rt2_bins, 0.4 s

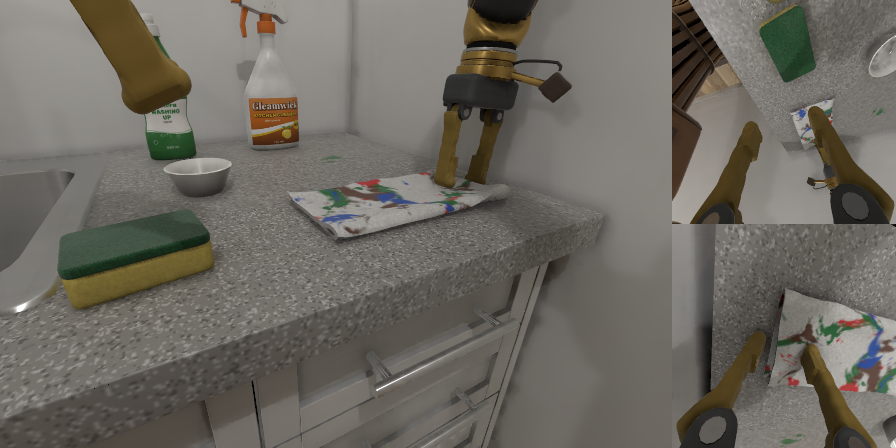R 471 -400 930, -4 12 -99, -2 99 12, 46. L 397 -45 1058, 5 -38 -92, 100 -3 7, 60. Camera 170 -43 1056, 80 -43 -42, -47 -88 1

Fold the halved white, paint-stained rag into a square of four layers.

0 128 133 129 128 128 128 168 128 128 128 128 128 128 103
